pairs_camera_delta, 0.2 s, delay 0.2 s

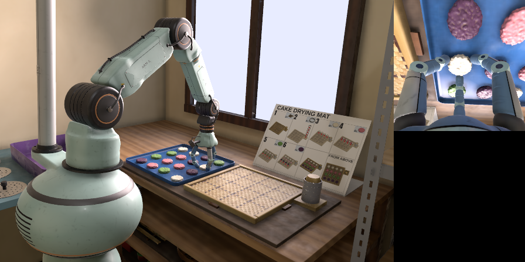R 35 144 1427, -3 96 26, -32 -26 91, 47, tips 0 -29 149, 27 16 148, -28 17 148. Base. Camera 1349, 2 -96 -26

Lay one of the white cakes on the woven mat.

position x=+0 y=-10 z=-3 grip=-15 thumb thumb_x=+0 thumb_y=+9 thumb_z=-5 index index_x=-13 index_y=-8 index_z=-6 middle middle_x=+12 middle_y=-8 middle_z=-6 | base forward=+0 left=+0 turn_left=+0.0
